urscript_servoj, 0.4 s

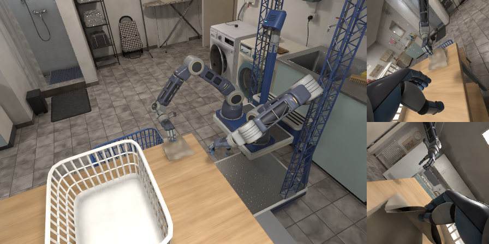R joints 13 40 14 97 -113 -71 48, 694 22 947, 0 53 -85, 0 85 53, 0, tips 12 32 106, 16 44 106, 2 41 107, -11 39 102. L joints 104 36 86 111 4 52 -75, 565 295 1033, 5 -7 -100, -64 76 -9, 48, tips 13 -9 105, 18 -69 106, 4 -69 106, -10 -70 102. Torso joints 460. Camera 980 925 1825, -28 -73 -63, -91 41 -6
servoj([0.2306, 0.6976, 0.2360, 1.6903, -1.9765, -1.2340, 0.8293]) # right
rq_move(255) # right
set_thumb([0.012, 0.032, 0.106]) # right
set_index([0.016, 0.044, 0.106]) # right
set_middle([0.002, 0.041, 0.107]) # right
set_ring([-0.011, 0.039, 0.102]) # right
servoj([1.8068, 0.6347, 1.5029, 1.9379, 0.0775, 0.9045, -1.3148]) # left
rq_move(103) # left
set_thumb([0.013, -0.009, 0.105]) # left
set_index([0.018, -0.069, 0.106]) # left
set_middle([0.004, -0.069, 0.106]) # left
set_ring([-0.010, -0.070, 0.102]) # left
set_torso([0.460])

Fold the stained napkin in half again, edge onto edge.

servoj([0.2970, 0.7960, 0.2600, 1.6977, -1.9316, -1.3058, 0.7038]) # right
set_thumb([0.015, 0.051, 0.098]) # right
set_index([0.016, 0.031, 0.101]) # right
set_middle([0.004, 0.034, 0.103]) # right
rq_move(102) # left
set_index([0.018, -0.070, 0.106]) # left
